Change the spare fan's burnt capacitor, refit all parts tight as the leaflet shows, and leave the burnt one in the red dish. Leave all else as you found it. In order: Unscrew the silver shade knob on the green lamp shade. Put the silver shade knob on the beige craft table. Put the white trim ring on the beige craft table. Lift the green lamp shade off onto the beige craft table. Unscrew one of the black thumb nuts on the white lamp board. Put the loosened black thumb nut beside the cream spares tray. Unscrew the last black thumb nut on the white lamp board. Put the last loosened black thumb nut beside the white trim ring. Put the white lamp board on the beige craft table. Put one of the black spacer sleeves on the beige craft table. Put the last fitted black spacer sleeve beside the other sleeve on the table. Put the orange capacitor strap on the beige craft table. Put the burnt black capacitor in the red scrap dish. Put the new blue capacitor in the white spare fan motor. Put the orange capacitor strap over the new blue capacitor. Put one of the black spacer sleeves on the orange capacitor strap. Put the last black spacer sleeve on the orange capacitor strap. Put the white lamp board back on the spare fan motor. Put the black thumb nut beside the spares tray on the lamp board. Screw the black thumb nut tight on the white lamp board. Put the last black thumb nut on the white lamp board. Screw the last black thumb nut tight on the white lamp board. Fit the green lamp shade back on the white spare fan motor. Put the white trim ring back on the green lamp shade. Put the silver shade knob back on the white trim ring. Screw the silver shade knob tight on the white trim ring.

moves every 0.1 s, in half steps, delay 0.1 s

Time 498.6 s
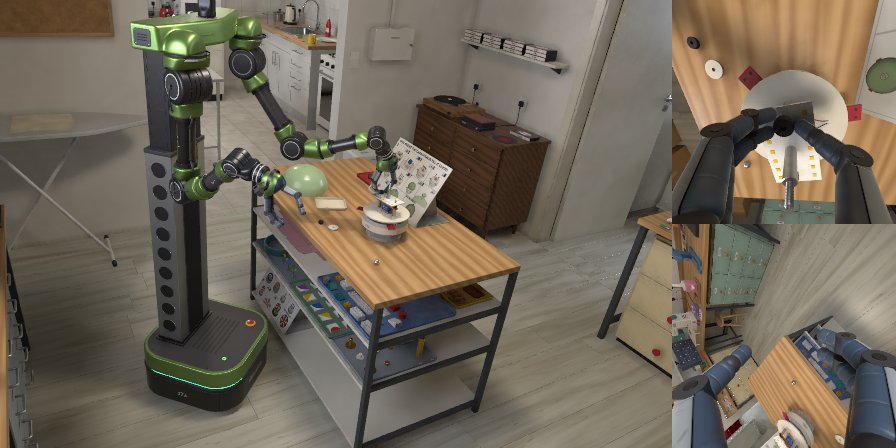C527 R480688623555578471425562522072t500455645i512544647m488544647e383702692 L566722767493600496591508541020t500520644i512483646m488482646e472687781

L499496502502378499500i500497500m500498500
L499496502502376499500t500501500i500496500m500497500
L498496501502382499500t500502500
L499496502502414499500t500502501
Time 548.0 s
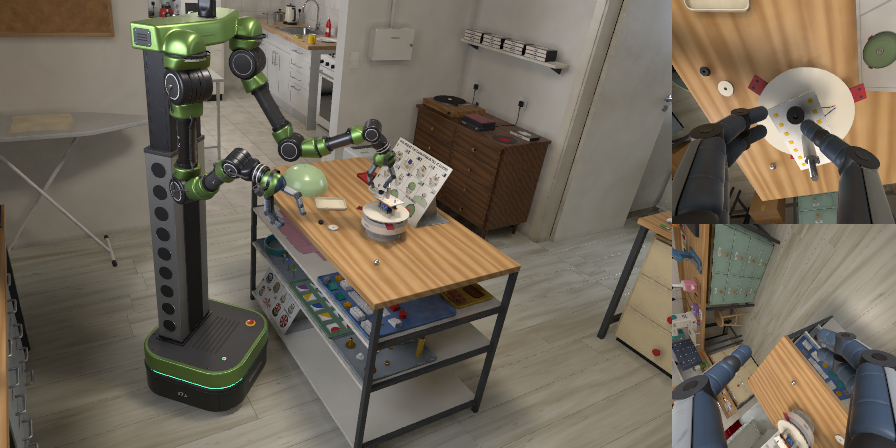C527 R480688623555578471425562522072t500455645i512544647m488544647e383702692 L561715766493600499599507510036t500527645i512474647m488474647e468689782

L345582507501436502500
L351610506501438502500
L356622504501442502500
L361628505501444502500
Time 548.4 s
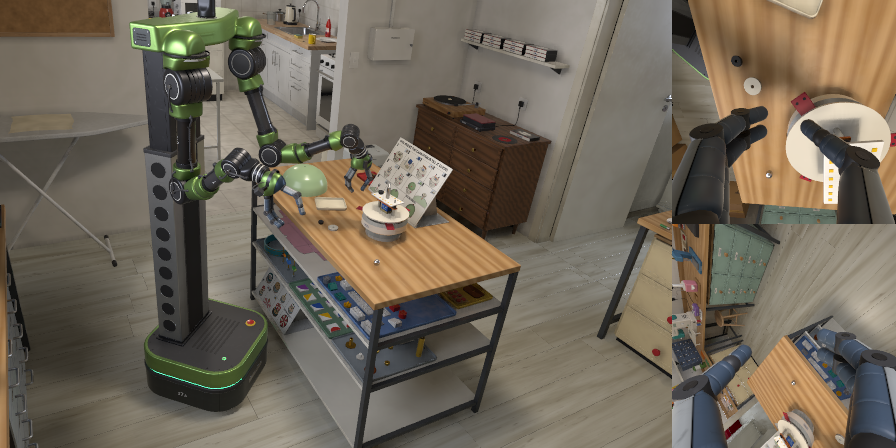C527 R480687623555578471425562522072t500455645i512544647m488544647e383702692 L538725767494600497590507542036t500527645i512474647m488474647e448699785

L365624506500446500500
L388608504500454500500
L414588504500466500500
L441570503500476500500
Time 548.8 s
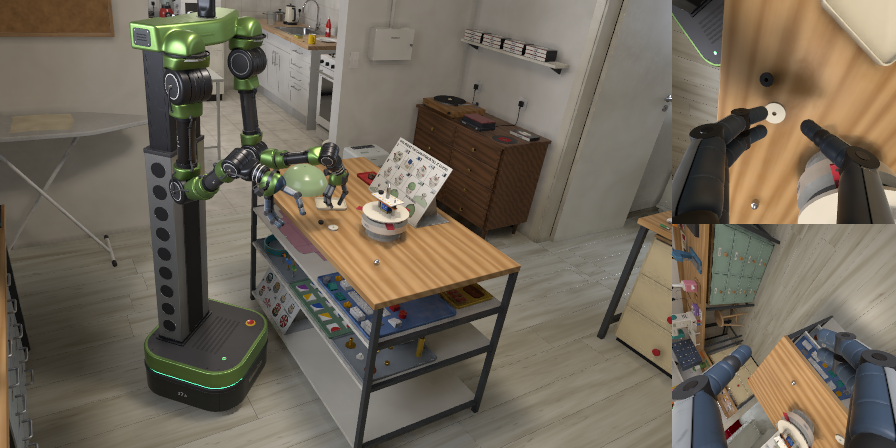C527 R480688623555578471425562522072t500455645i512544647m488544647e383702692 L517744768495600495574507567036t500527645i512474647m488474647e427703790

L455558501501482502500
L468546502501486502500
L473534501500490500500
L482522501500494500500
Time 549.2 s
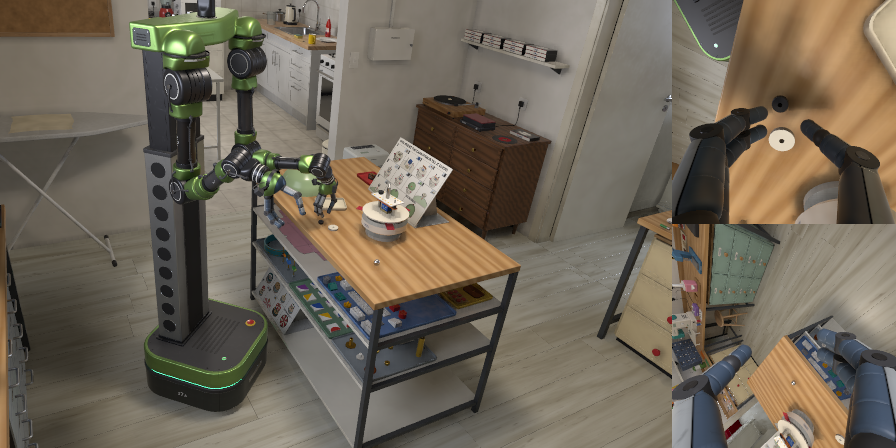C527 R480688623555578471425562522072t500455645i512544647m488544647e383702692 L509754768495600495565507575036t500527645i512474647m488474647e421703793

L488512501500496500500
L492506502
hold
hold
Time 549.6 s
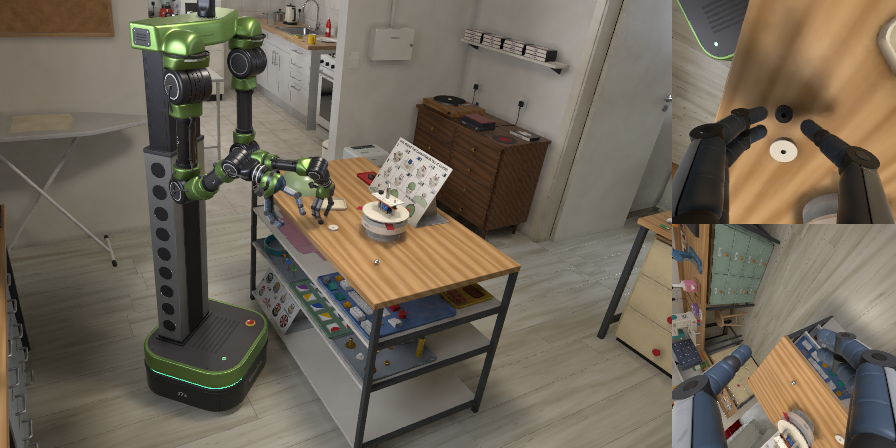C527 R480688623555578471425562522072t500455645i512544647m488544647e383702692 L506757768495600494563507577036t500527645i512474647m488474647e419703793

hold
L499510502
L499522502
L499530502
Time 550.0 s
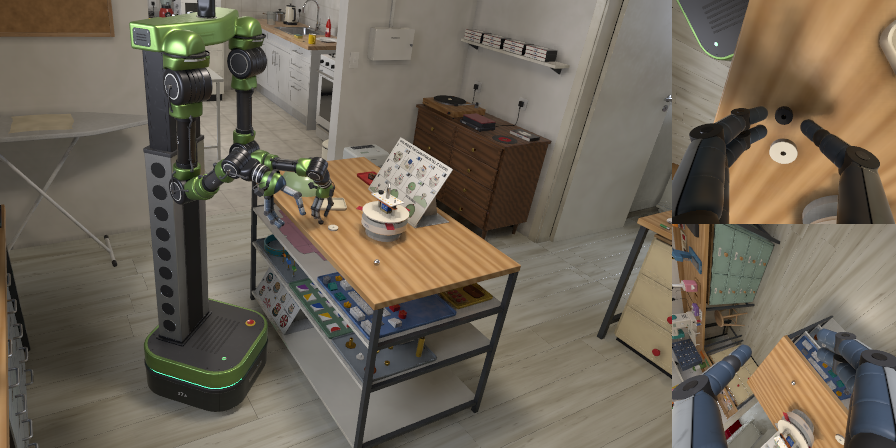C527 R480688623555578471425562522072t500455645i512544647m488544647e383702692 L506758768495600494563507577036t500527645i512474647m488474647e419703794

L499528502
L499522502499500498500
L498516501
hold
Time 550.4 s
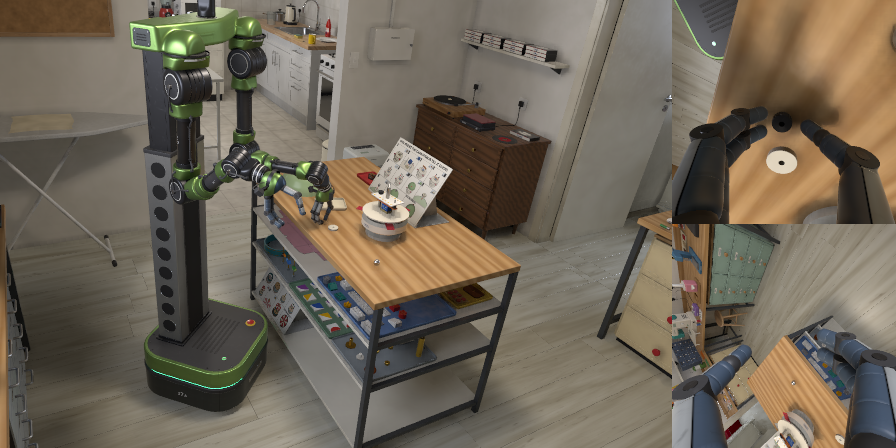C527 R480688623555578471425562522072t500455645i512544647m488544647e383702692 L506763768495600494563507577036t500527645i512474647m488474647e419703794

L498506501
hold
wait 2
Lt500492501i500509500m500509500
Lt500497500i500503499m500503499
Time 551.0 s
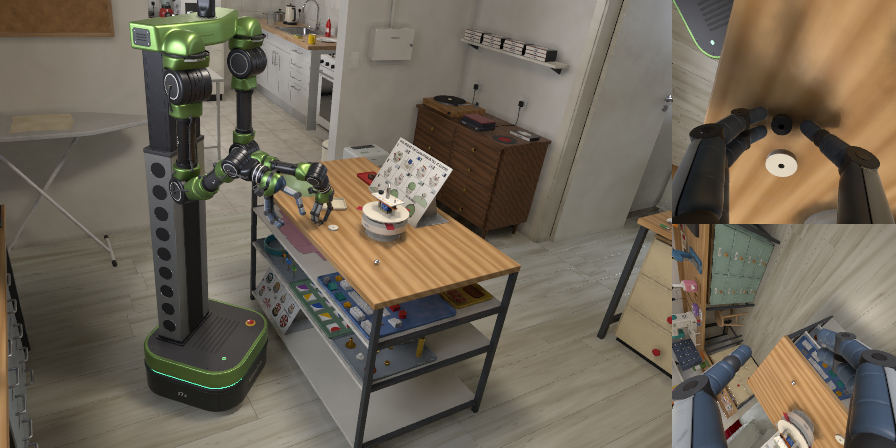C527 R480688623555578471425562522072t500455645i512544647m488544647e383702692 L506764768496600494563507577035t500527645i512474647m488474647e419703794

Lt500486496i500512497m500511497
Lt500474488i500521492m500521492
Lt500468482i500527488m500527489
L498498501t500474486i500522490
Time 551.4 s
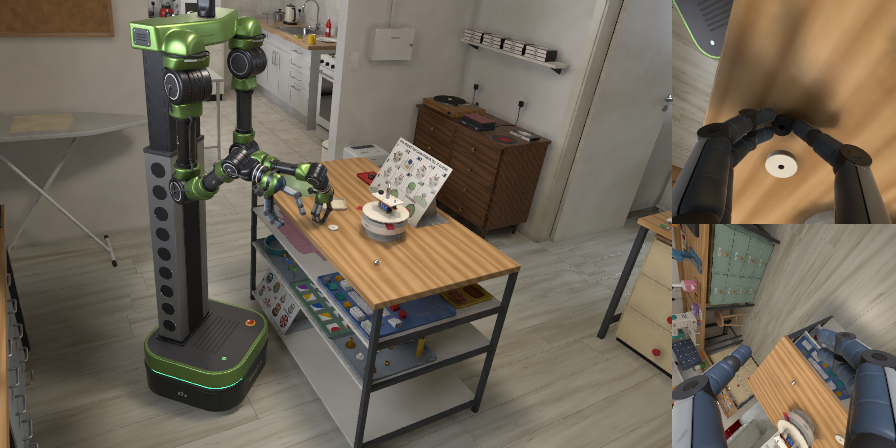C527 R480688623555578471425562522072t500455645i512544647m488544647e383702692 L506764768496600494563507577014t500515643i512485645m488483645e419703794

L498494501i500522490m500525489
L498486501t500479490i500517493m500525489
L510466497500498500500t500484494i500513496m500521492
L529438492500494500500t500485494i500511496m500519492
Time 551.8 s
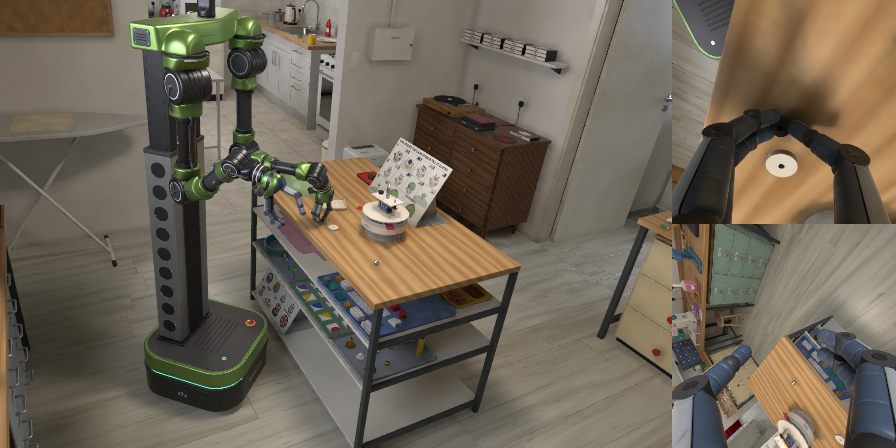C527 R480688623555578471425562522072t500455645i512544647m488544647e383702692 L506763768496600494563507577010t500513641i512488644m488483645e419703794

L558412485500490500500
L587394477500484500500m500518493
L608384472500480500500
L620380469500478500500
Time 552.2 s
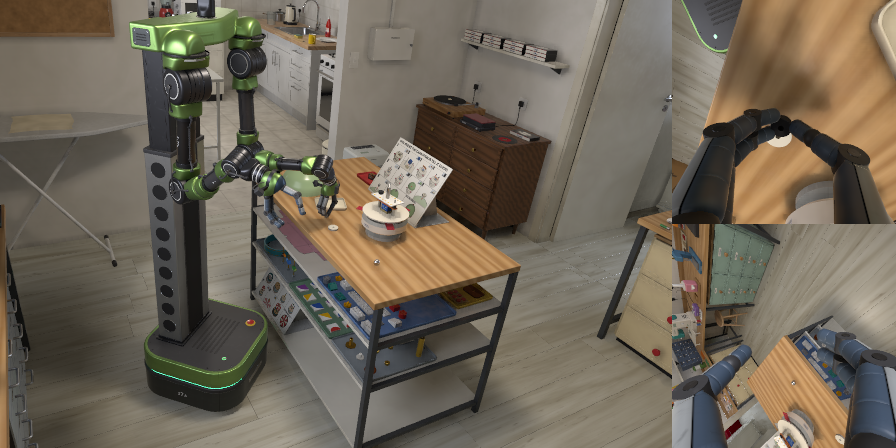C527 R480688623555578471425562522072t500455645i512544647m488544647e383702692 L514752766496600494559507580012t500514642i512487645m488484645e426703790

L623376466500478500500
L623376466500478500500
L626374467500476500500
L626376469500476500500
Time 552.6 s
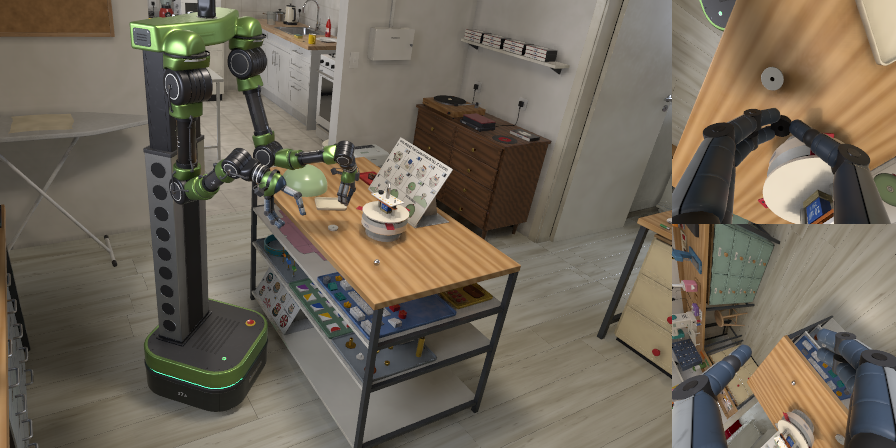C527 R480688623555578471425562522072t500455645i512544647m488544647e383702692 L533733761497600494549507587012t500514642i512487645m488484646e448698781

L626376469500476500500
L626376469500478500500t500485494i500511496m500517493
L630386468500470500500
L638408466499456498500
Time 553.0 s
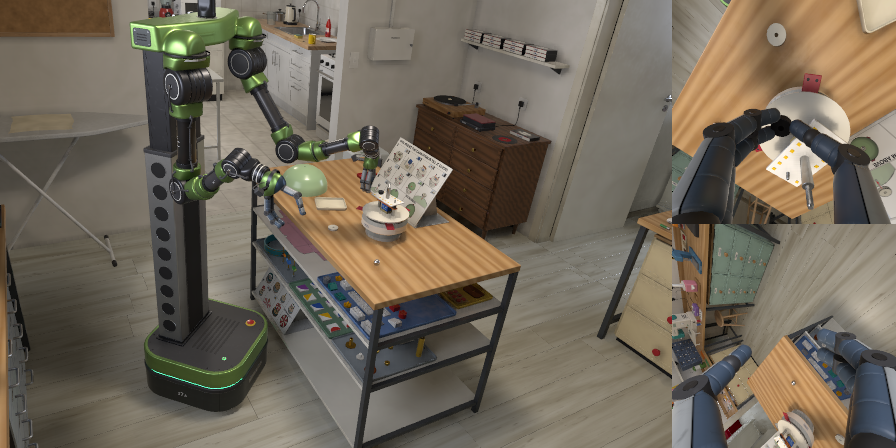C527 R480688623555578471425562522072t500455645i512544647m488544647e383702692 L553714756497600493538507592012t500514642i512487645m488484646e472686773

L630454468499448498500
L607516474499450498500t500482492i500512494m500519491
L577564480501460498500t500480490i500515493m500522490
L543572489499474498500t500477488i500517492m500524489
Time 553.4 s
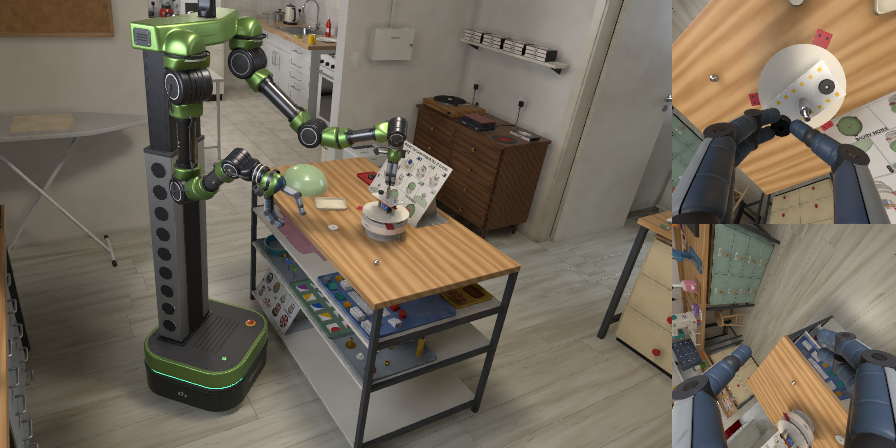C527 R480688622555578471425562522072t500455645i512544647m488544647e383702692 L574705750499600493514507599012t500514643i512488645m488484645e492664766

L517558495499486498500i500516493
L502538499
L496524499
L496516499t500483492i500511495m500520491
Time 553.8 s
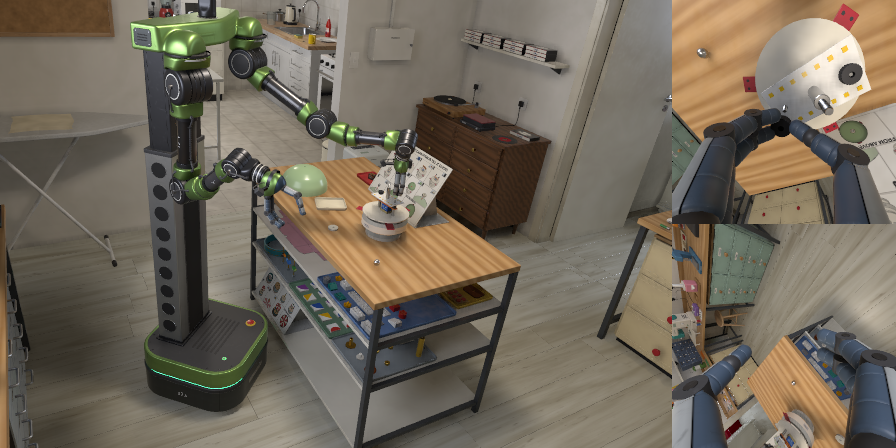C527 R480688623555578471425562522072t500455645i512544647m488544647e383702692 L580715749500600493503507600011t500514642i512488645m488484645e498655765

L496512501t500486495i500509497m500517493
Li500509496
L497504503t500485494
hold
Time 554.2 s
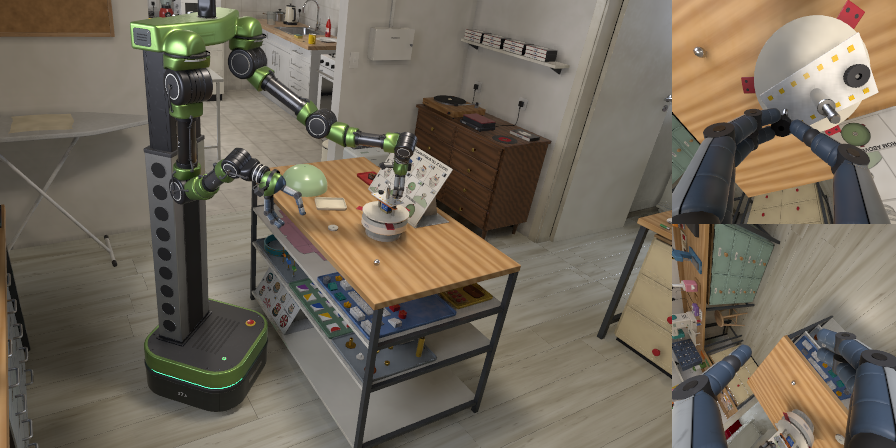C527 R480688623555578471425562522072t500455645i512544647m488544647e383702692 L580717749500600493503507600012t500515643i512488645m488484645e498656765

hold
Lt500486494i500508497
hold
hold
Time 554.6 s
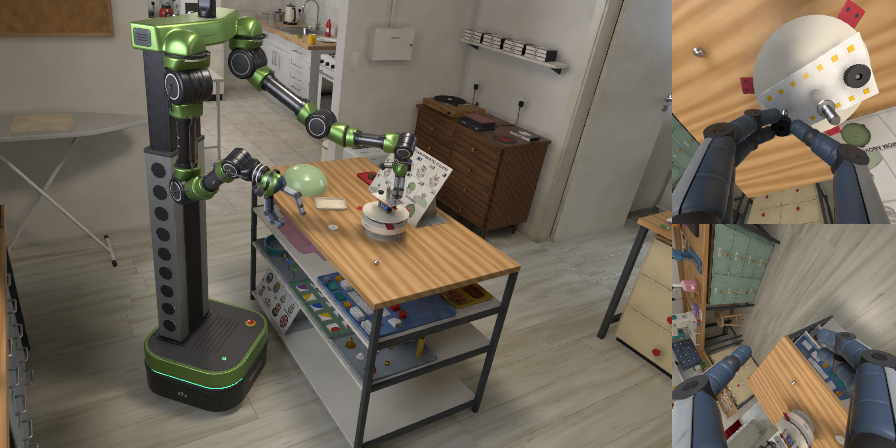C527 R480688623555578471425562522072t500455645i512544647m488544647e383702692 L580718749500600493503507600012t500515643i512488645m488484645e498656765

L494500502
L490502503499500498500
L488504503
L490504503
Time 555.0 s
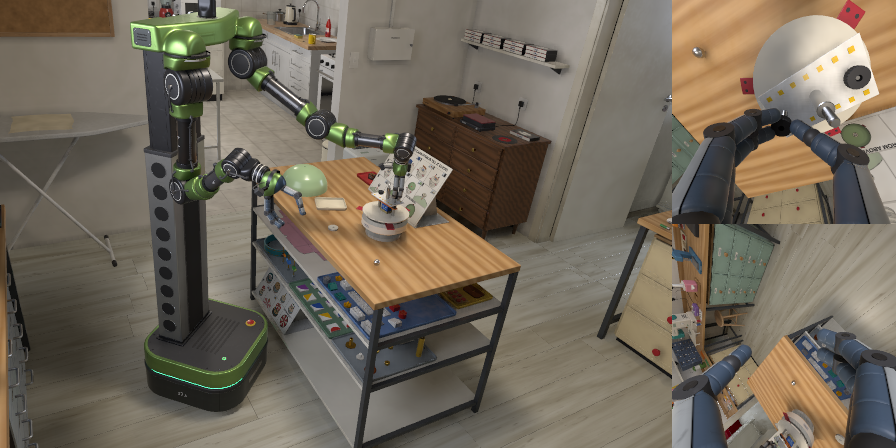C527 R480688623555578471425562522072t500455645i512544647m488544647e383702692 L579718749500600493503507600012t500515643i512488645m488484645e497656765

hold
L496502501
hold
L496500501
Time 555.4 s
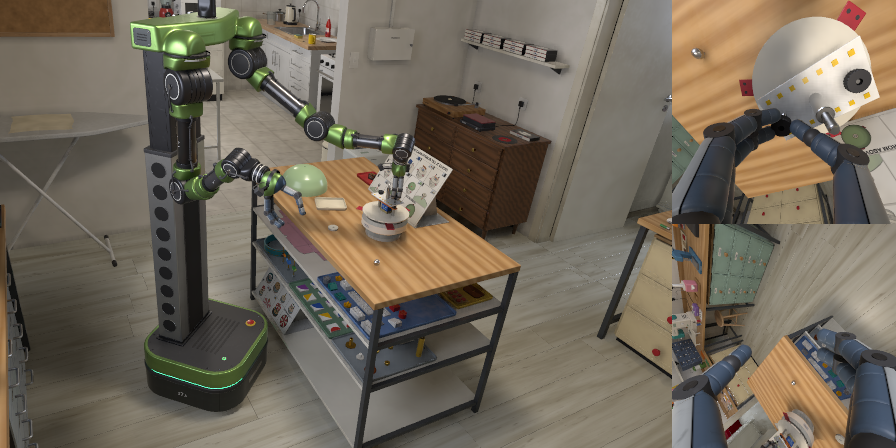C527 R480688623555578471425562522072t500455645i512544647m488544647e383702692 L579719749501600493503507600012t500515643i512488645m488484645e496658765

Lt500487495i500507497m500516493
hold
hold
L496500501
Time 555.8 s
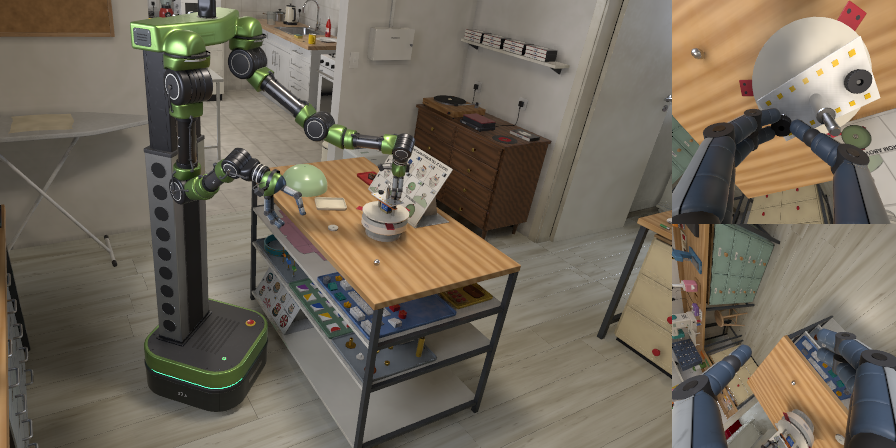C527 R480688623555578471425562522072t500455645i512544647m488544647e383702692 L579719749501600493503507600012t500515643i512488645m488484645e496659765

L496502501
L496504501
L496506501
L498506501
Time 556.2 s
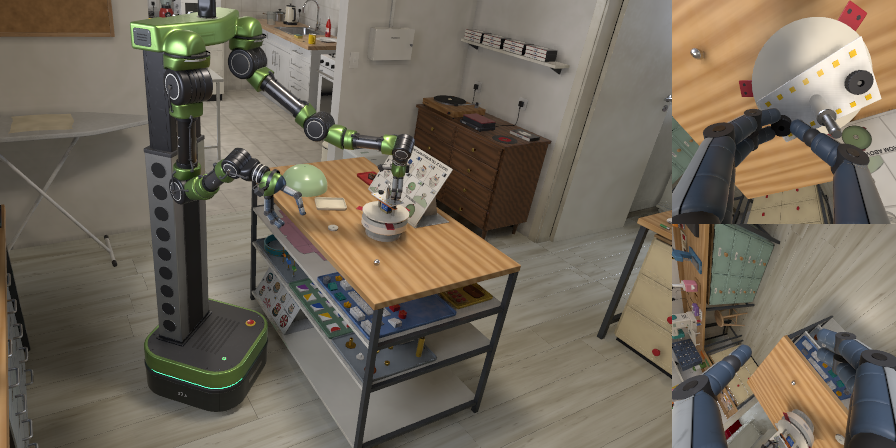C527 R480688623555578471425562522072t500455645i512544647m488544647e383702692 L579719749501600493503507600012t500515643i512488645m488484645e496659765

L499506502
L499504502
hold
hold
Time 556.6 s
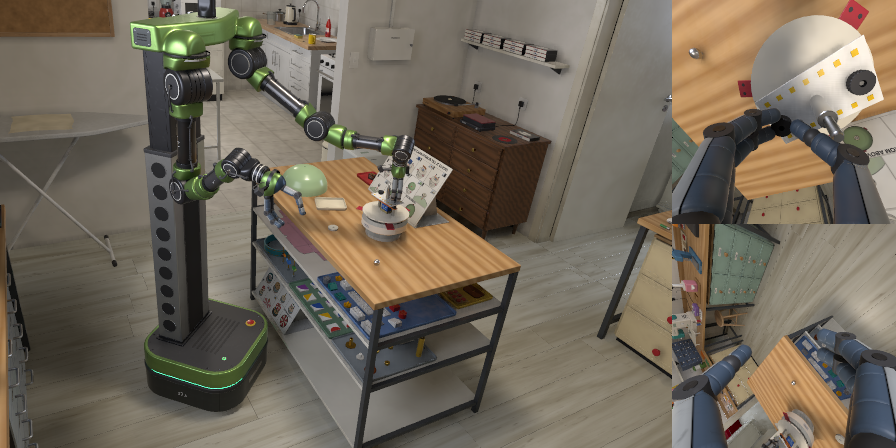C527 R480688623555578471425562522072t500455645i512544647m488544647e383702692 L579721749501600493503507600012t500515643i512488645m488484645e496658765

hold
L496498501
hold
hold
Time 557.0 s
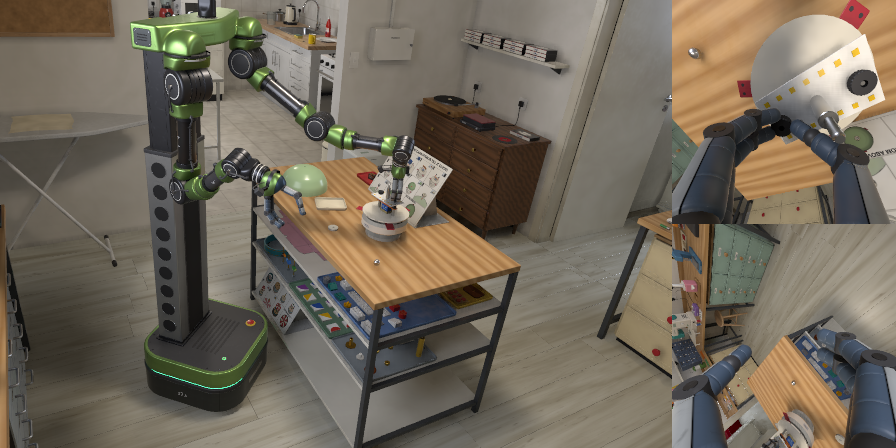C527 R480688623555578471425562522072t500455645i512544647m488544647e383702692 L579721749501600493503507600012t500515643i512488645m488484645e496658765

L496502501500504500500
L496504501500514500500
L498504501500552500500
L499502502500592500500
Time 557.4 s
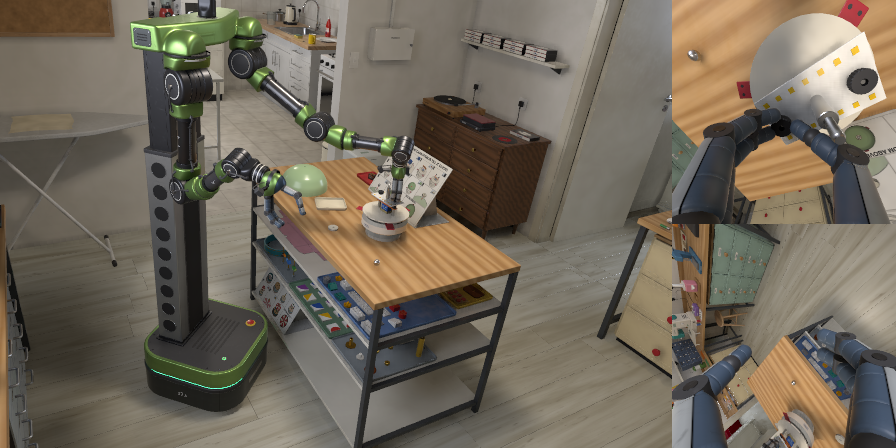C527 R480688623555578471425562522072t500455645i512544647m488544647e383702692 L579721749500600493507507600012t500515643i512488645m488484645e496659765

L501500502500624500500t500484493i500508497m500518492
L501498502499640498500t500481491i500510496m500520491
L501498502499646498500t500478489i500512495m500522490
L500498500499648498500
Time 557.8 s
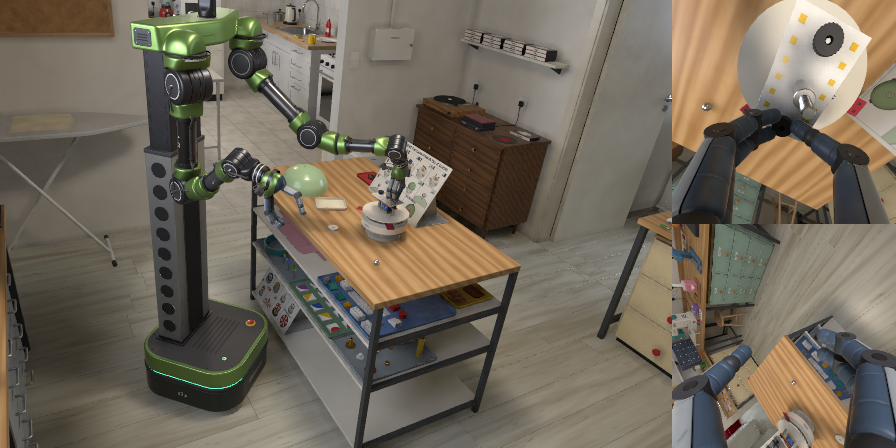C527 R480687623555578471425562522072t500455645i512544647m488544647e383702692 L579722749495600493565508576012t500515643i512488644m488484645e489668768

L500498500501648498500
L499498498501640496500
L498498499499604496500
L498498501
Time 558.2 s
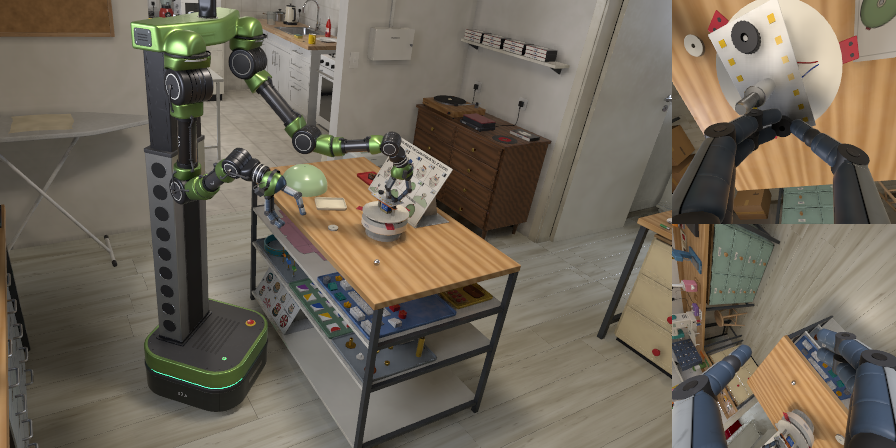C527 R480688623555578471425562522072t500455645i512544647m488544647e383702692 L580722749492600499599508509011t500515643i512489644m488485645e484675773

hold
L496498501499510498500
Lt500479490i500510496m500521490
hold
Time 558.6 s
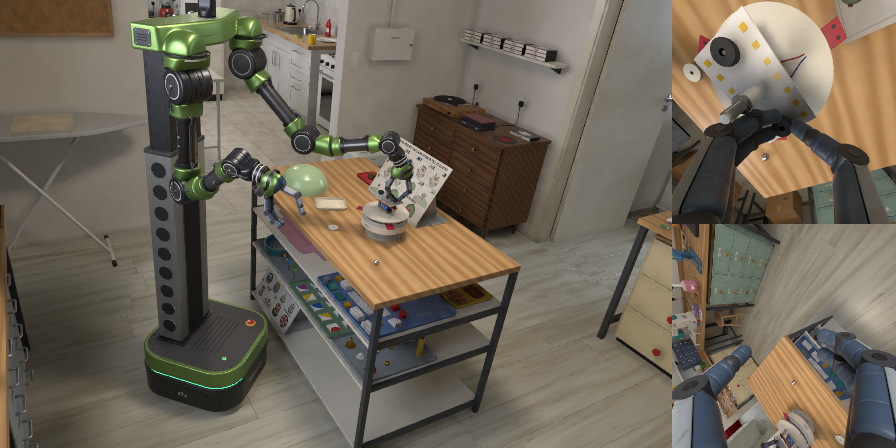C527 R480688623555578471425562522072t500455645i512544647m488544647e383702692 L580722749493600500599507491011t500515643i512489644m488485645e483677775

hold
L496496499500498500500t500484493i500508497m500516493
L495494497500490500500t500494498i500503499m500506498
L493494498501452502500t500501500i500499500m500499500
L494496500501410502500t500502500i500498500m500498500
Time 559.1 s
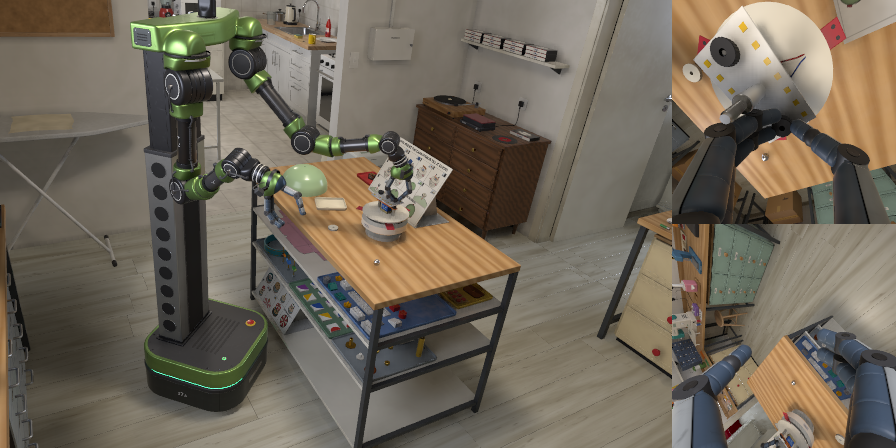C527 R480688623555578471425562522072t500455645i512544647m488544647e383702692 L580722749493600500599507492012t500516644i512489645m488484645e483677774

L494496500501376502500t500502500i500497500m500497500
L496498499502360499500m500498500
L498496501502354499500t500499499m500499500
L499496502502352499500
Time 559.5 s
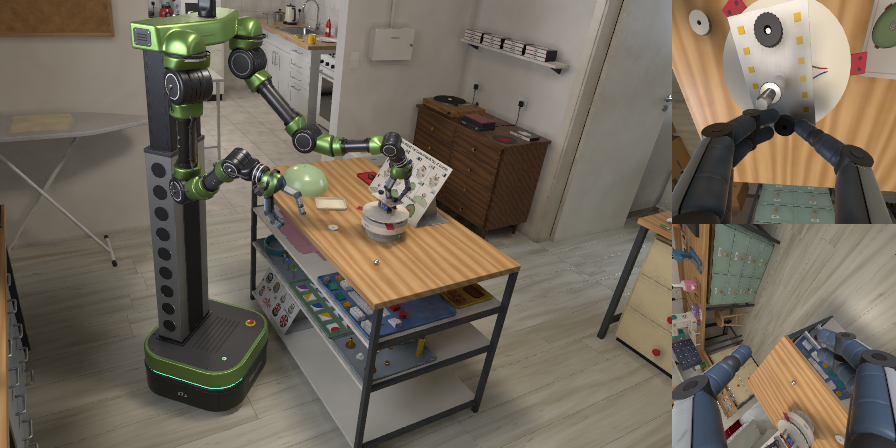C527 R480688623555578471425562522072t500455645i512544647m488544647e383702692 L579721748493600496589509545019t500520644i512486645m488482645e485674771

L497496505502352499500
L497496505504358499500t500497499
L497496505504390499500
L497496505504426499500
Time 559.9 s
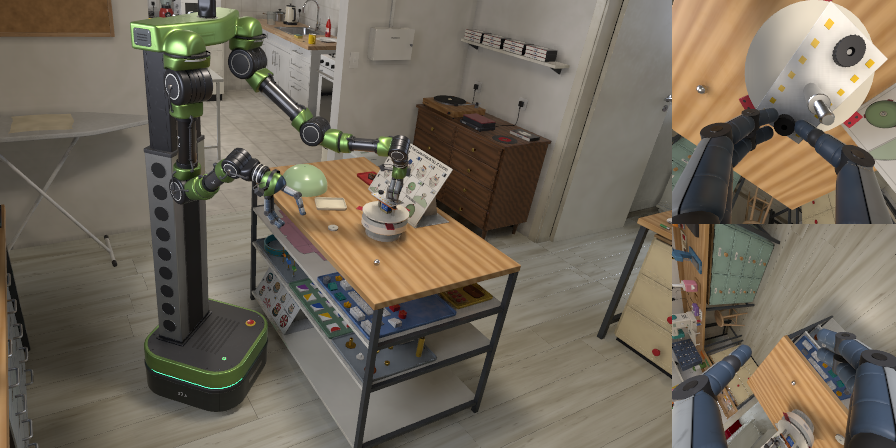C527 R480688623555578471425562522072t500455645i512544647m488544647e383702692 L579722748498600491530509595019t500520644i512485645m488482645e493663766

L495496503502460499500
L497496503500478500500
hold
hold
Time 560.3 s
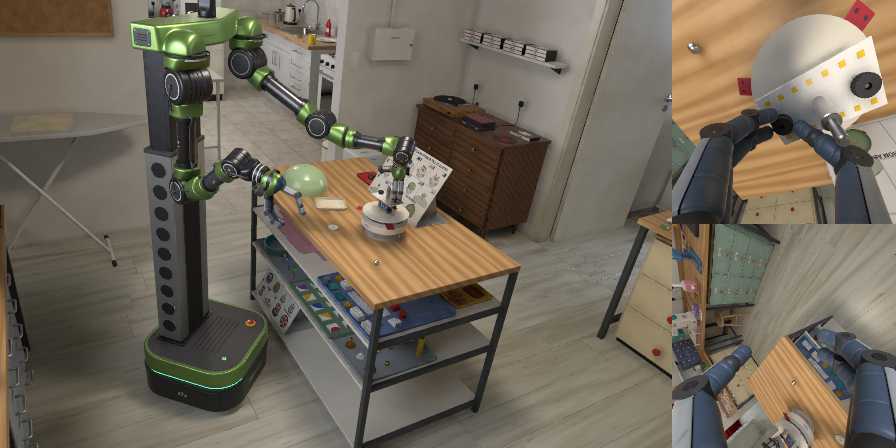C527 R480688623555578471425562522072t500455645i512544647m488544647e383702692 L579721749501600493497507600018t500519643i512485645m488482645e498656765

hold
hold
L498496501500502500500t500504502i500497501m500501501
L498496501502504501500m500502501
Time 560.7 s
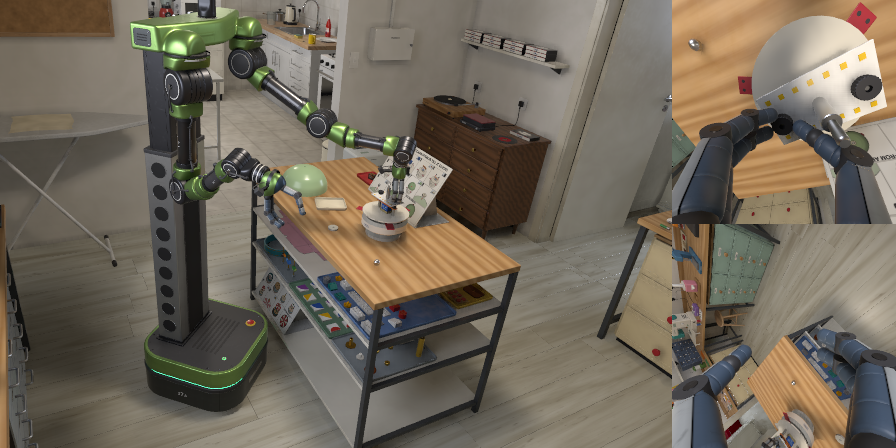C527 R480688623555578471425562522072t500455645i512544647m488544647e383702692 L579721749501600492495508600018t500518643i512485645m488482645e498655765

Lt500504502i500497501
L496498501500504500500i500498501m500503501
L496498501500504500500t500488496i500508498m500508498
L496498501500512500500t500497500i500502500m500502500
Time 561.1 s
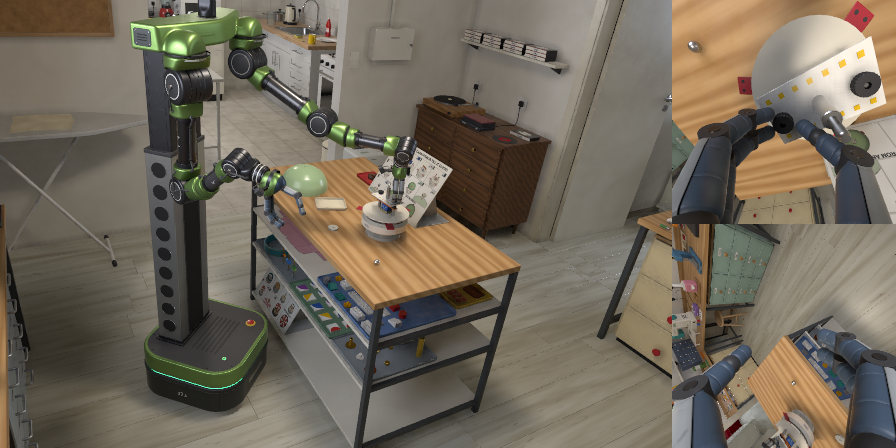C527 R480688623555578471425562522072t500455645i512544647m488544647e383702692 L579721749500600493497507600022t500522645i512482646m488484647e499654764

L498498501500550500500t500497500i500503500m500499500
L498498501500594500500t500493497i500505498m500508497
L498498501500628500500t500479491i500515494m500517493
L498498501499646498500t500473485i500521490m500523489
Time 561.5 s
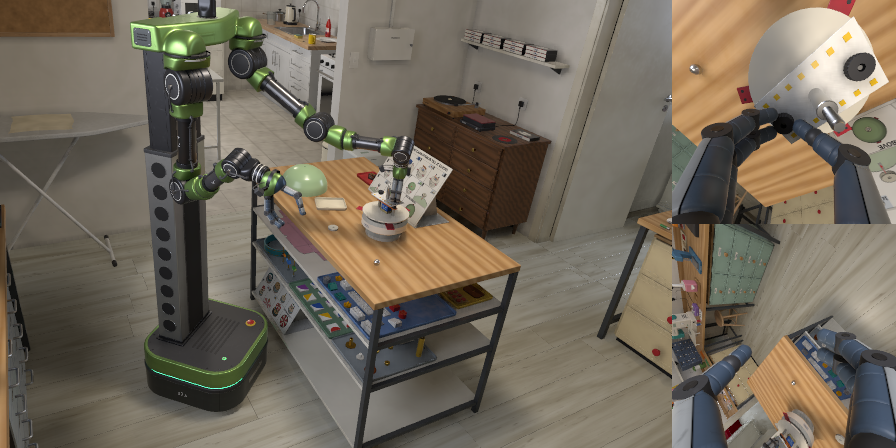C527 R480688623555578471425562522072t500455645i512544647m488544647e383702692 L579721749497600493527507596015t500518644i512485645m488486646e496659765

L498496501499652498500t500475487i500518492m500520491
L498496501499654498500t500476488i500517493
L498496499499654498500t500477489m500519492
L498496499499646496500i500516493
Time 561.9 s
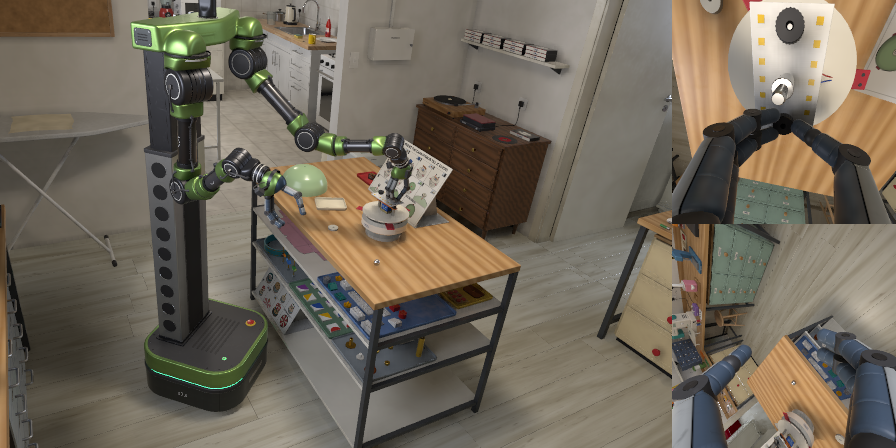C527 R480688623555578471425562522072t500455645i512544647m488544647e383702692 L580721748492600497588509546012t500516643i512487645m488487645e487672770

L498496499499606496500t500478489m500518492
L498496501499562496500
Lt500479491i500515494m500517493
hold
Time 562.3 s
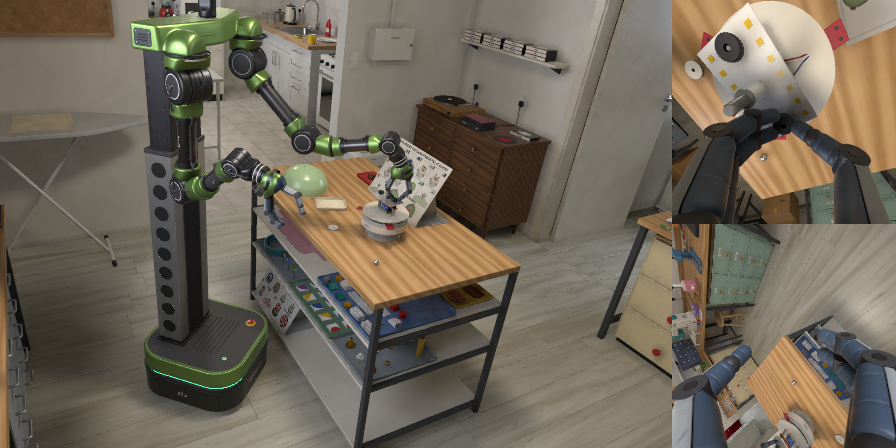C527 R480687623555578471425562522072t500455645i512544647m488544647e383702692 L579721748493600501599507493012t500516643i512487645m488487646e484676774

hold
Lt500480491i500514494m500517493
Lt500485494i500511496m500513495
L496496501500498500500t500495498i500504498m500504498
L496496501500490500500t500501500i500499500m500499500
L496498501500450500500t500502500i500498500m500498500
